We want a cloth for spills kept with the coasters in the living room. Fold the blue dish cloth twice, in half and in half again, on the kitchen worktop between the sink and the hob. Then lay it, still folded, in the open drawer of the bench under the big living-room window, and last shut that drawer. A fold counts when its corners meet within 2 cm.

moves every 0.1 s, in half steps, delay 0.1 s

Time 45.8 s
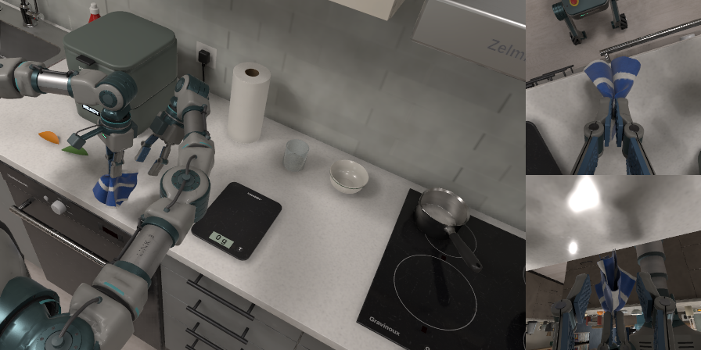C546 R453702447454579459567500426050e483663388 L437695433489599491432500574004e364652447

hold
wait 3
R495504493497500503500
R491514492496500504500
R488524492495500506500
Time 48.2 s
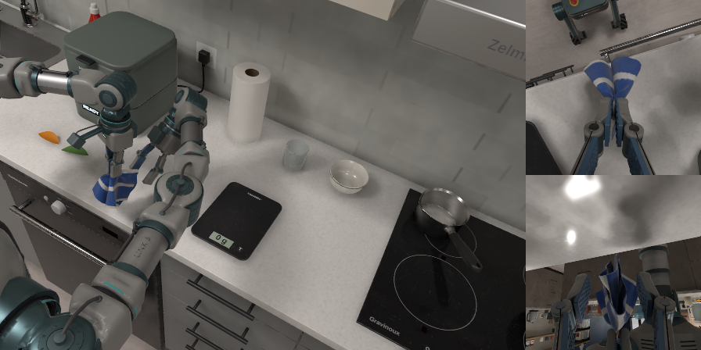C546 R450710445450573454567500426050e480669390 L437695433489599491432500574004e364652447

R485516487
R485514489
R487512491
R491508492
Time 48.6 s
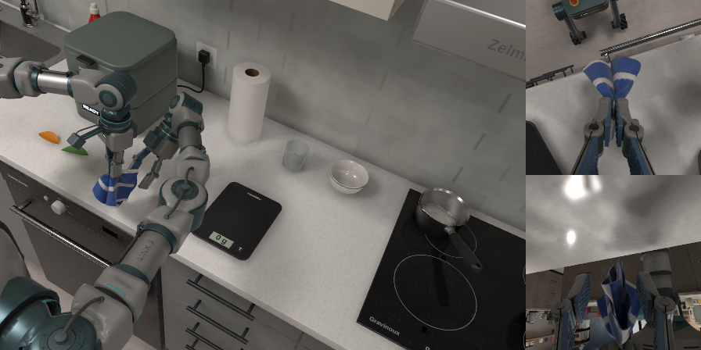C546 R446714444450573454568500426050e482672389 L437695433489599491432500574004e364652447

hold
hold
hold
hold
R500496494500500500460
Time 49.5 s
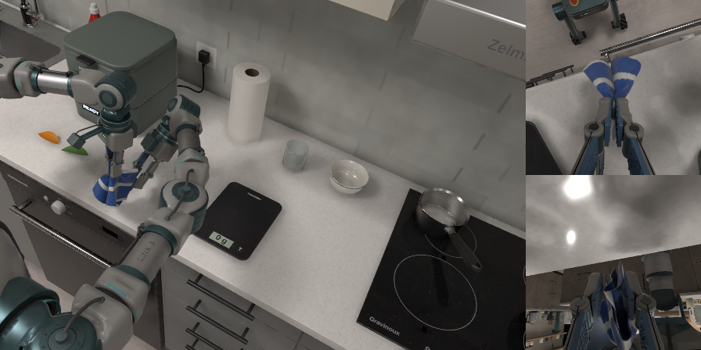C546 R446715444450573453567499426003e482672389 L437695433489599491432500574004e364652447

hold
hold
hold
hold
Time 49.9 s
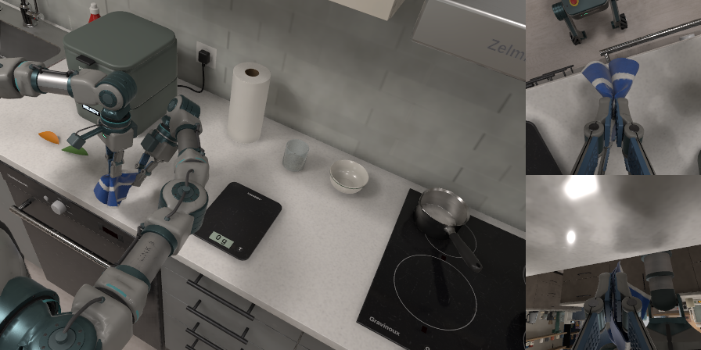C546 R446715444450573453567499426002e482672389 L437695433489599491432500574004e364652447

hold
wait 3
R504490496507500495500
R508484497512500490500
R513480498513500485500e519472491
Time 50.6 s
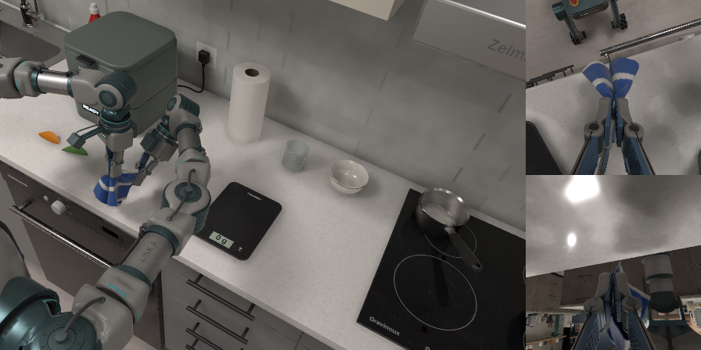C546 R447714444452577457567500426002e485671387 L437695433489599491432500574004e364652447

R514480499515500484500
R514478499517500481500
R514478499519500479500 L500498497501500499500
R514474499519500479500 L500498497507500493500
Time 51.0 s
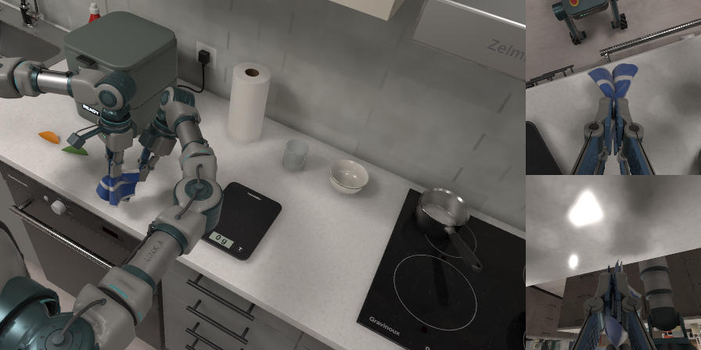C546 R449710444464587467567500426002e491664385 L437695433490599491432500574004e364652447

R513472501520500478500 L498496496513500485500
R507472501520500478500 L497496494519500479500
R506472500519500479500 L495496493520500478500
R506474500517500481500 L494496495520500478500
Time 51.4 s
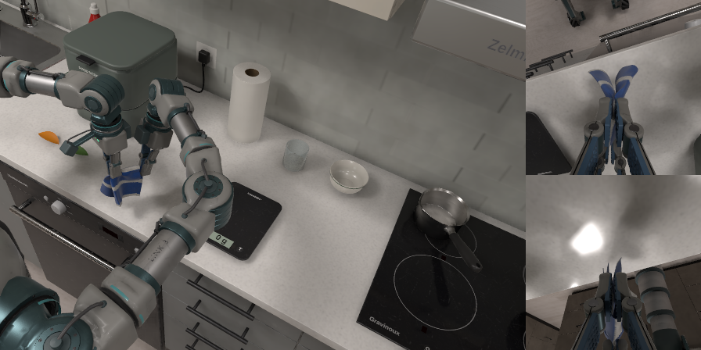C546 R452704445479596481567500426002e495657382 L436695432503600504432500574004e358651448

R506476500517500481500e505466491 L496498496522500476500
R503478500515500484500 L498498496517500478500
R501480499511500488500 L498498496513500482500
R503484500508500491500 L498496496512500487500
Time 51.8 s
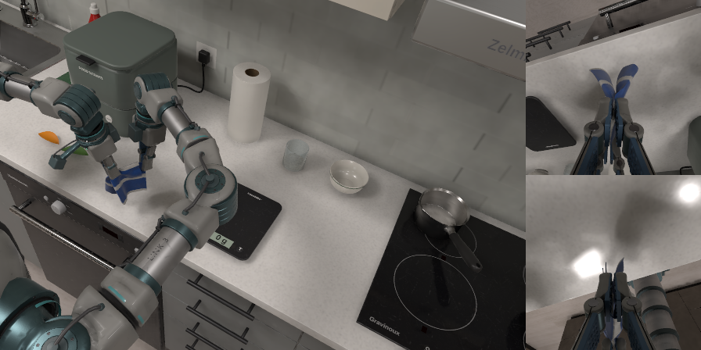C546 R452700446491599492567500426002e496651380 L436695432519597517432500574004e351652448

R501490499507500493500 L500498494509500490500
R501492499504500496500 L500498497505500494500
hold
hold
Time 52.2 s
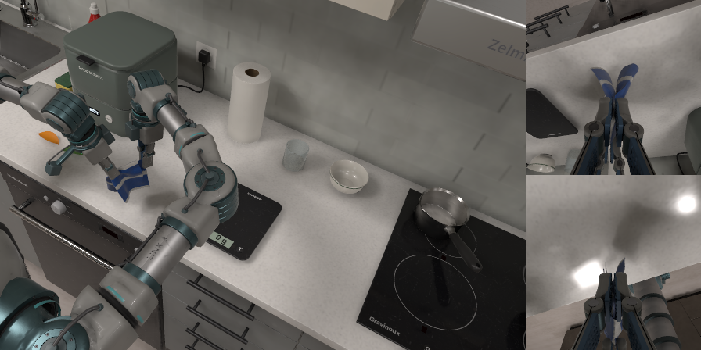C546 R452699446494600495567500426002e496649380 L435696432524595522432500574004e349652448

L501496496
L501496496
hold
hold
hold
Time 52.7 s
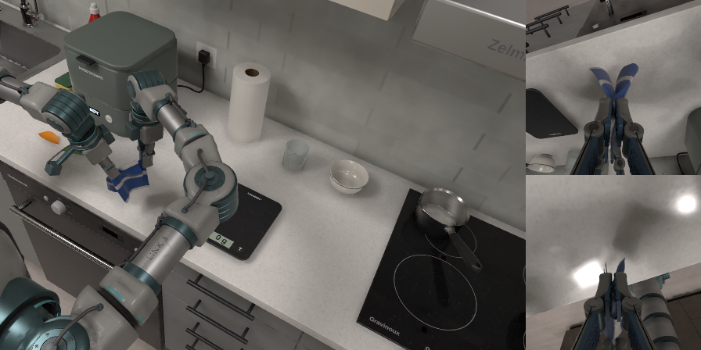C546 R452699446494600494567500426002e496650380 L435695431524595521432500574004e349652448

hold
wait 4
R490500508503494503500 L493500505503494503500
R478502518504488504500 L485504513506490505500
R466506529506484508500 L477506519507484507500
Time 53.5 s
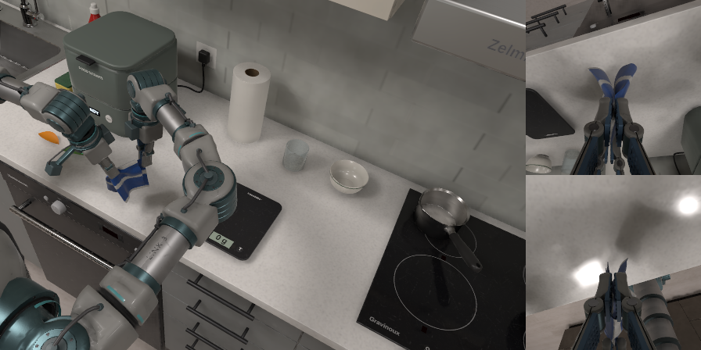C546 R450700448493600496570502429002e494650381 L434696433521595524430497571004e349652448

R458508535508480510500 L473508524508480510500
R455510538509478511500 L470510527509478511500e499492499
R457510539509478511500 L470510527509478511500e494494500
R455510538509478511500 L470508527508478510500e499496499
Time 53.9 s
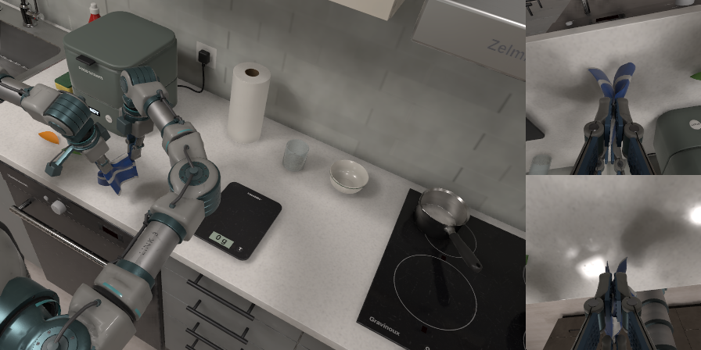C546 R441702457485599498580511441002e486654386 L428699439510594532420488559004e347651448

R456510536510480509500 L471508525508478510500
R465506530509484508500 L478506521508482510500
R477504519506488508500 L485504513506488508500
R489500509504492504500 L493498505503494503500
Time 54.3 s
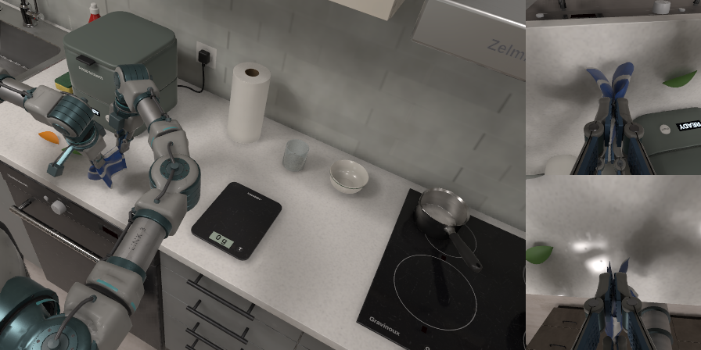C546 R433704464479598501586519452002e478657390 L422701445499593537414481547004e347650448

L499496499501498501500
hold
hold
hold
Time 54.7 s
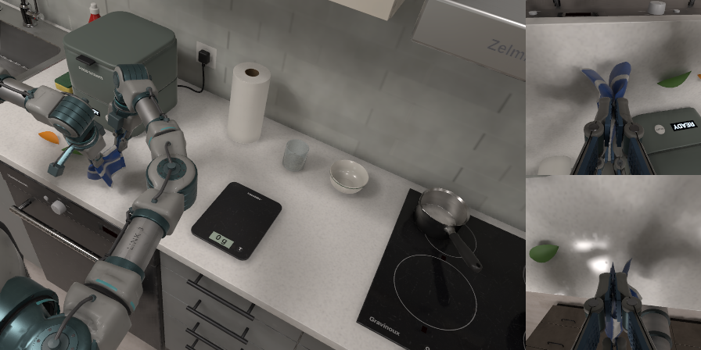C546 R432704464479598502587520454002e477657390 L422701445498593538414480546004e347650448

hold
hold
hold
hold
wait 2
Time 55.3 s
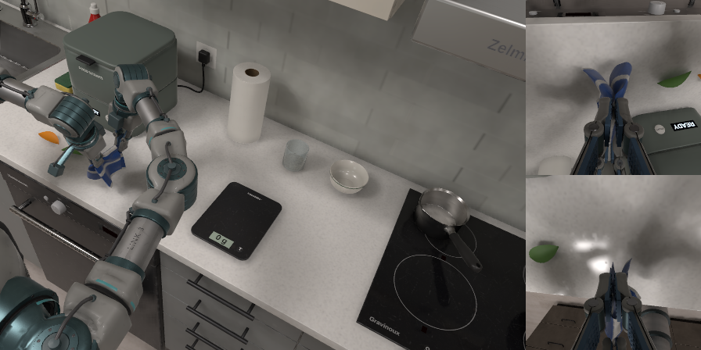C546 R433705464479598502586520454002e477657390 L422701445498593538414480546004e347650448

hold
R503502494503500508500 L504502493505500507500
R507508493509500517500 L508510491508500515500
R514514491514500523500 L518514489513500525500e568478491
R518514489514500529500 L522518488517500529500e583464483
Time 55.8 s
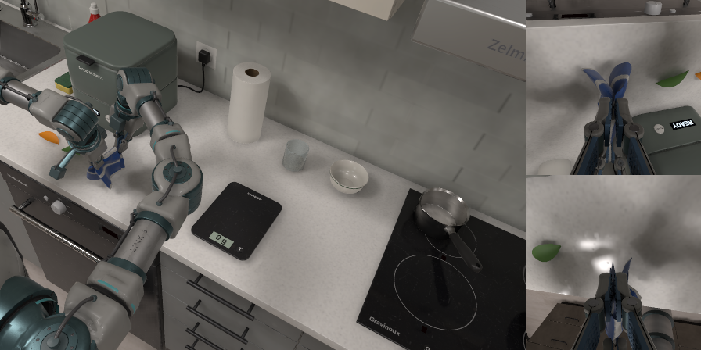C546 R433706464472596506585528455002e485661387 L423703444492591541416472545004e356648447

R521518486516500530500 L523520483517500529500e588468477
R520518483515500528500 L526522480514500526500e582472475
R529520480509500519500 L533520479509500517500e579472469
R537520477506500511500 L541518475506500508500e573466464
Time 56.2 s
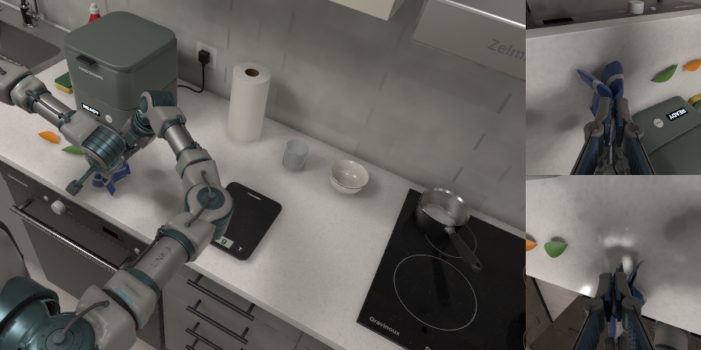C546 R438711461453587516577549459002e499670380 L429708441474582551424450541004e374641442

R541516473503500506500 L544514472502500504500e568476464
R545510471 L547510469e558496472
R547510472 L548510471500500497500e550510478
R545512474499498499500 L547516472498500496500
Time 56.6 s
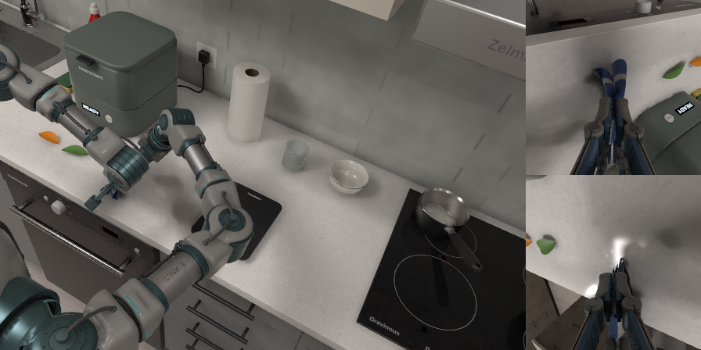C546 R447714456450585518575553459002e508674373 L439711436471580552425447540004e387638435

R543516474497498497500e523502478 L544520472497500494500
R540520474497500494500 L543524474495500493500
R538524476495500493500 L538528476497502492500
R537528477495500493500 L537532477498502493500
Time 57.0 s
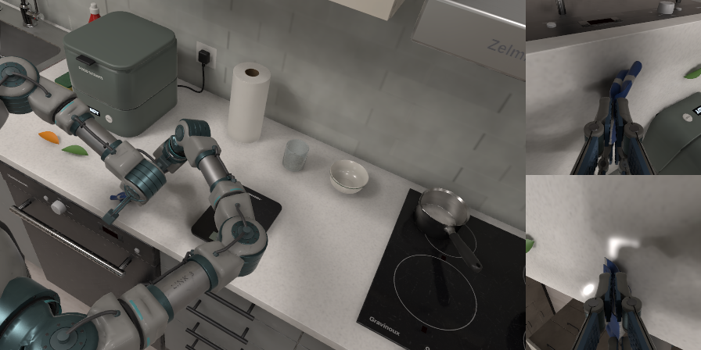C546 R457719451452586516576550459002e513675367 L449717430474583550423451541004e396643432

R536530478497500492500 L536534478498500493500
R536530478497500492500 L534536480495500493500
R530522482 L527528482497500494500
R521514486498500496500 L518518486498500496500
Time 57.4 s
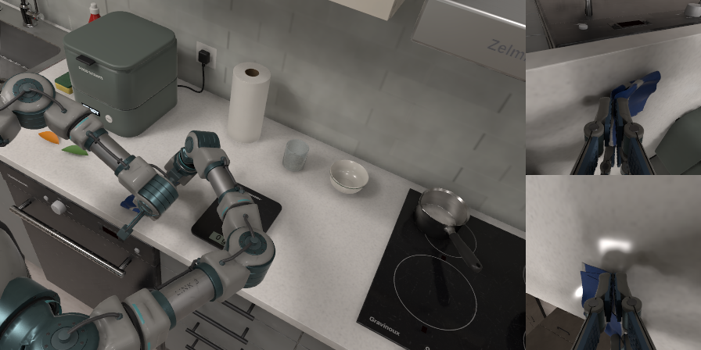C546 R466726446457589514579545458002e516677363 L458725426477585548421455542004e402650429

R508504491 L507508493
R500498497499500499500 L500500497
hold
hold
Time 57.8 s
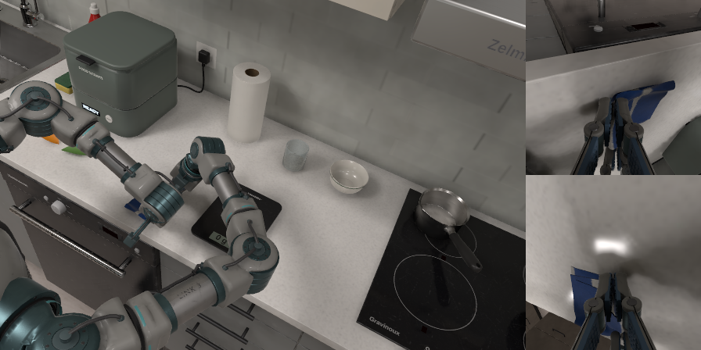C546 R468727445458590513579544457002e517677363 L460727424478585548421456542004e403651428

hold
hold
R496498499 L494498500
R494498500
L494498500
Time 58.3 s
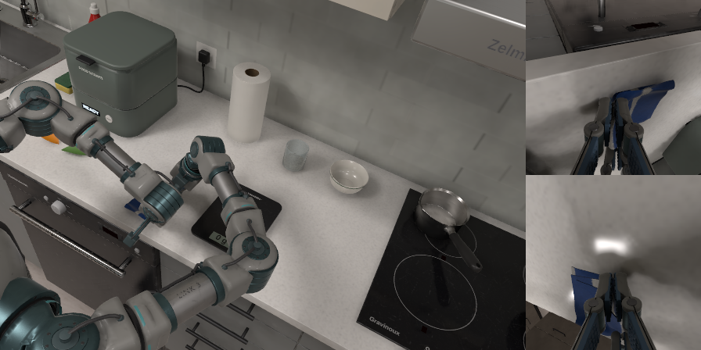C546 R468727445458590513579544457002e517677363 L459727425478585548421456542004e403651428

R497496500
hold
hold
hold
R496496499500500500514 L499496499500500500512
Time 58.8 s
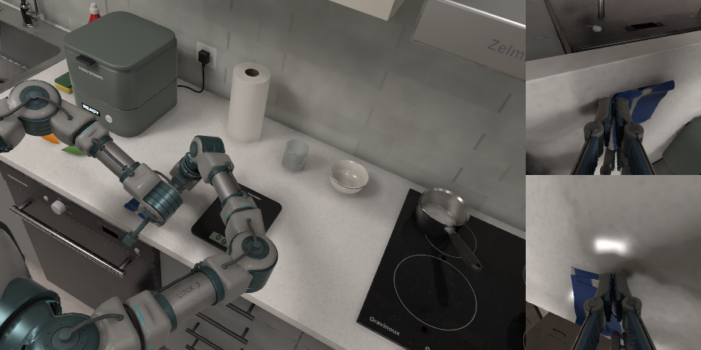C546 R468727446458590513579544457002e516677363 L459727425478585548421456542004e402651428

R496494499 L499494499
hold
R499492499 L496494499
R503484497 L498490496
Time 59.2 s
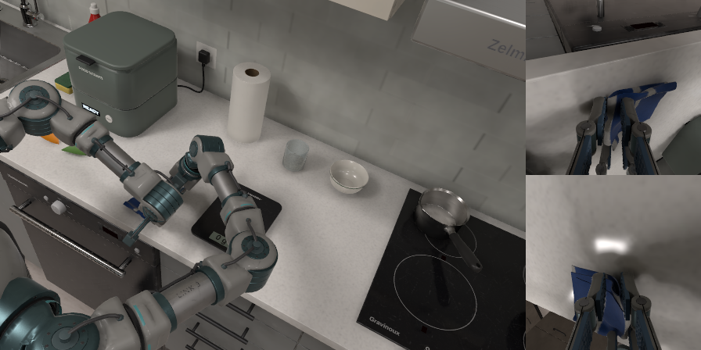C546 R467727446457590513579544457016e516677363 L459726425478585548421456542016e402651428

R510474495 L500482492
R514464494 L501476487
R514460494e506478497 L502476486e505486491
R507472495 L502484491
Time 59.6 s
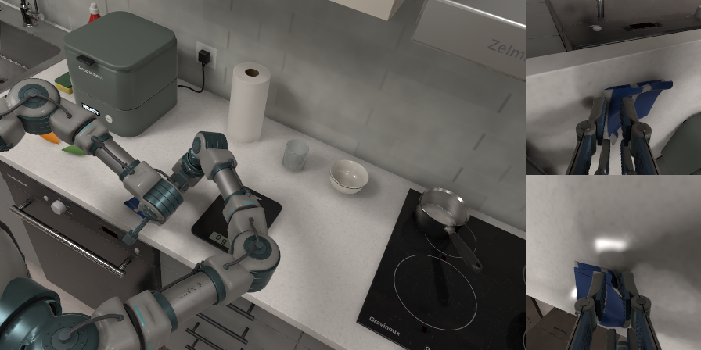C546 R470721445458590513579544457016e518674361 L460723423478585548421456542016e403648427

L499492499
hold
hold
hold
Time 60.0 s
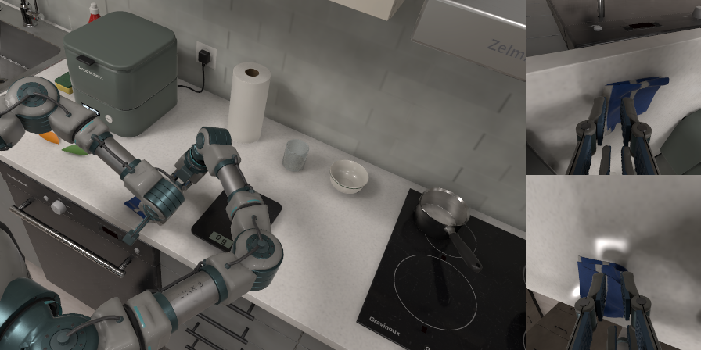C546 R471719445457590513579544457016e518673361 L460722423478585548421456542016e403648427

hold
R516482504 L497494497498500496514
R537466510 L494492497498500493500
R560452506499504499500 L493490499495500490500
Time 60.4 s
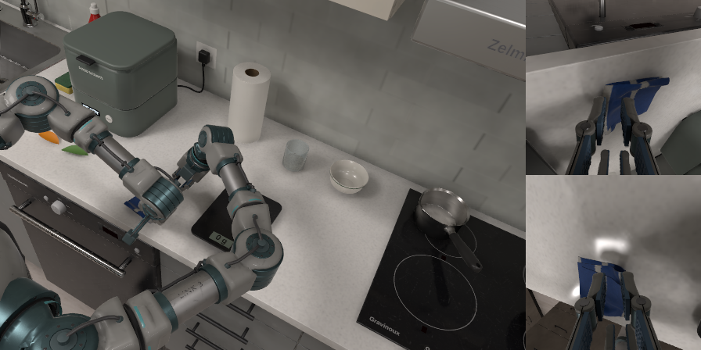C546 R475716446457590513579544457016e518671361 L460721422480586547420458542029e402647428

R573444497497510497500 L494488500494500489500
R582442488496516496500 L496488502492500488500
R582444478496520496500e519466474 L494490503492500488500
R582446469494520497500 L495492506490500491500
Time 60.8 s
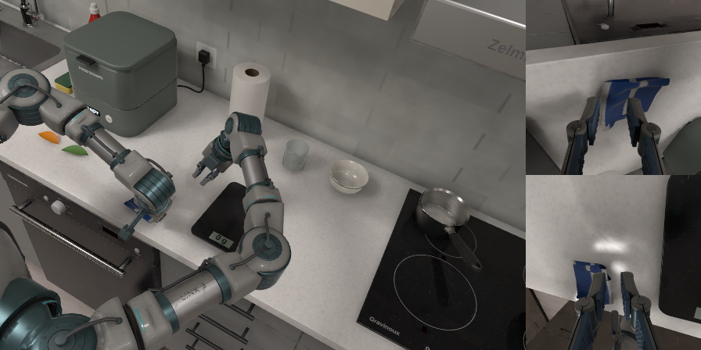C546 R493705444461591515575541448016e522665356 L459720423488590543416468544030e397646432

R579448464493520496500 L496494507488498495500
R563460460491524495500 L496496507489496498500
R542472460491528495500 L496498510487496499500
R527482462490532493500 L496498510486498501500
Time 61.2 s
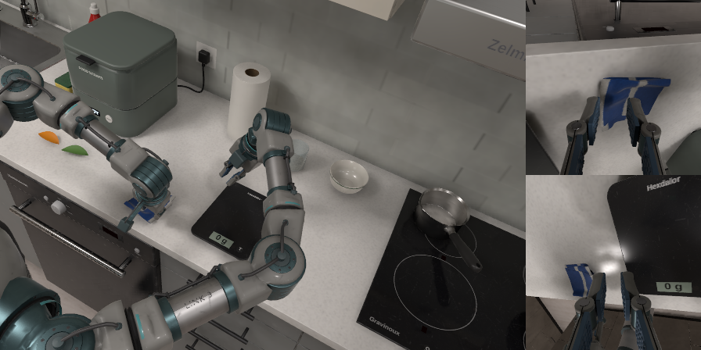C546 R507697436466593516565536433016e527661348 L459719425489593534415474545030e393647435

R520486464488534492500e513482471 L496498513487498499500
R518486460488534492500 L496498513487496499500
R518486454490534493500 L499500513487496502500
R519486452488534495500 L500500508487496505500
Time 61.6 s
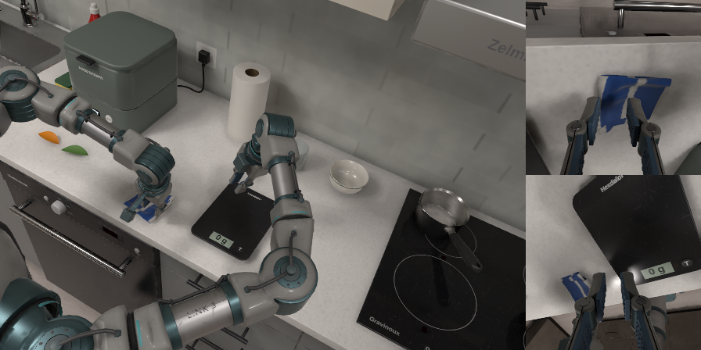C546 R512694427476596517547527416016e531657339 L459720428488596524414478546030e390650437

R520488451488534495500 L500500506488496508500
R520486451490534493500 L499498507488498508500
R520486451488534492500 L500500508489498506500
R520486451487534494500 L500500508489496506500
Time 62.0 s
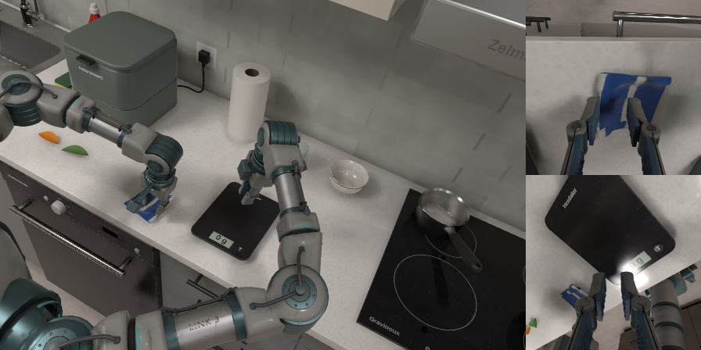C546 R517692417484598514524518405016e533655331 L460720430482597515414478546030e392653437

R519486452488534495500 L500500508490496508500
R518486451488534495500e504488474 L500500508490498508500
R519486450487534494500e504488469 L502500507488498508500
R520484451490534493500 L502500510488496508500
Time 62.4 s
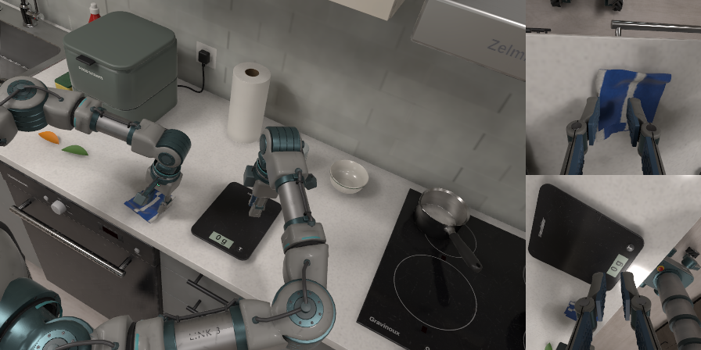C546 R522690406492599509499509400016e535653323 L461721432476597506414476546030e394655435

R520488451490534493500 L503502511490496508500
R519488452488534495500 L503502511490498508500
R519486452488532495500 L502500510489498506500
R512488460490526493500 L500500506490498505500
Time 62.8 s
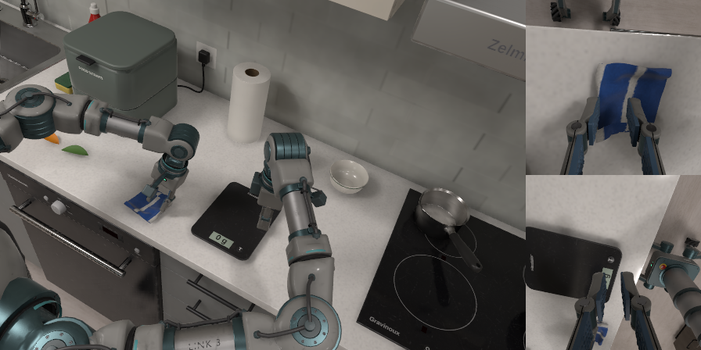C546 R527688396497600503474502404016e535652317 L462722434471596497415475546030e398658433

R507490471493520496500 L497500503494498503500
R502492486496510499500 L499498501
L497496500500500500500
hold
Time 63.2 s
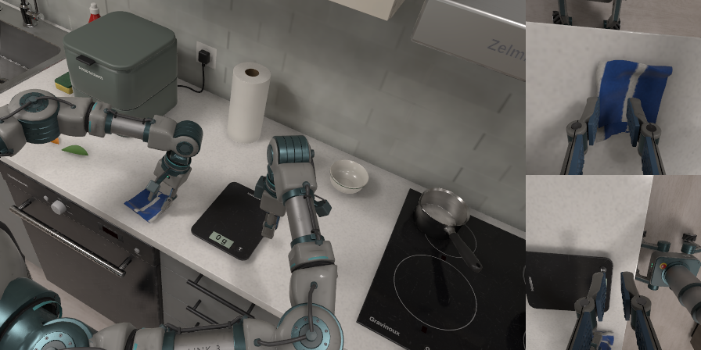C546 R529687392499600500465500406016e535652315 L462722435469595494415475546030e399660432

hold
L501510496
L504524493
L501526493
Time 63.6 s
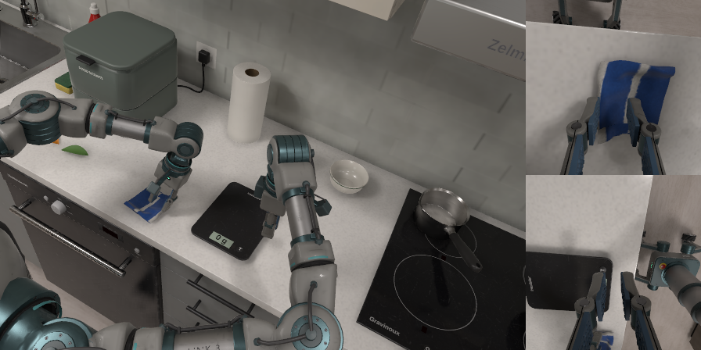C546 R529687392499600500465499406016e535652315 L463725434469595494415475546030e400661432

L497516497
L496506499
L496502499
hold
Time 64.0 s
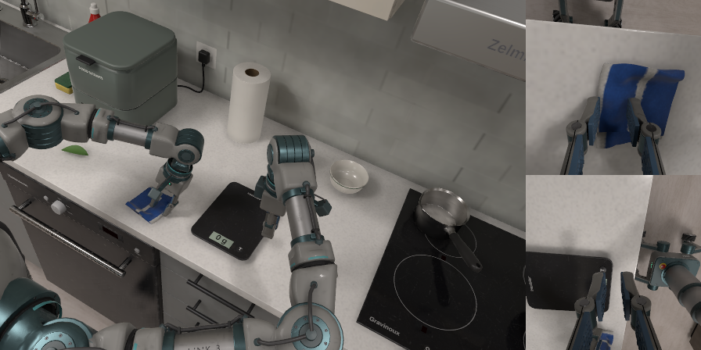C546 R529687392499600500465499406016e535652315 L463727434469595494415475546030e400663432

hold
L494500500501500501470
L494500500
L496500499500500500500
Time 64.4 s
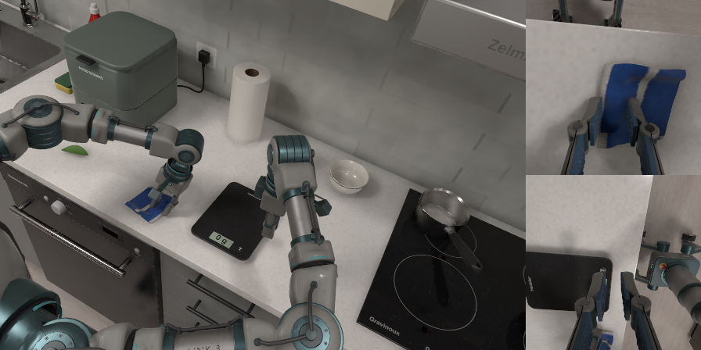C546 R529687392499600500465499406016e535652315 L463727434469595494415475546014e400663432

hold
hold
L496496499
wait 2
L497490500
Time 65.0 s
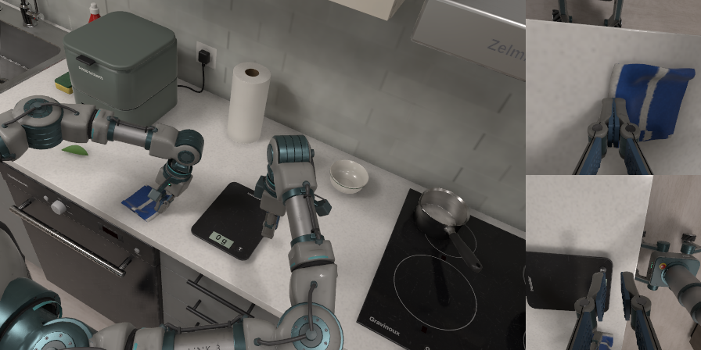C546 R529687392499600500465499406016e535652315 L463727434469595494415475546000e400663432

L497484500e508492494
L497478497e508488494
L498478496e510490492
L500484497
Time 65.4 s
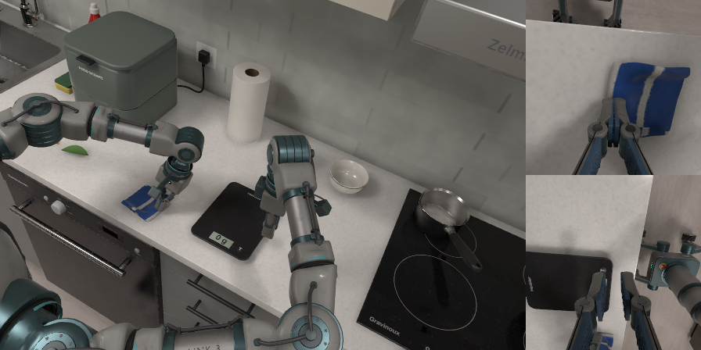C546 R529687392499600500465499406016e535652315 L464724434469595494415475546000e400660431

hold
hold
hold
L497494497500500500530
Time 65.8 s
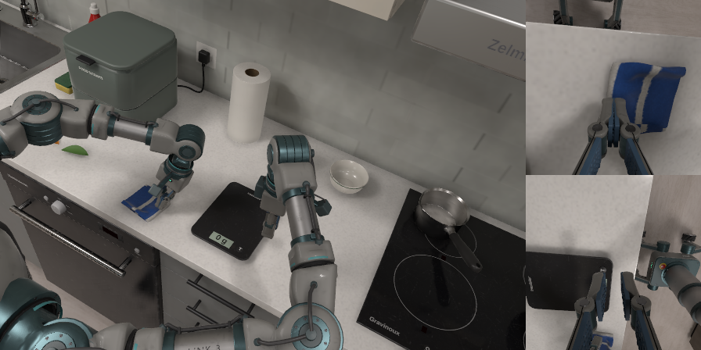C546 R529687392499600500465499406016e535652315 L464723434469595494415475546000e401660431

L498490496
L500490497
hold
hold
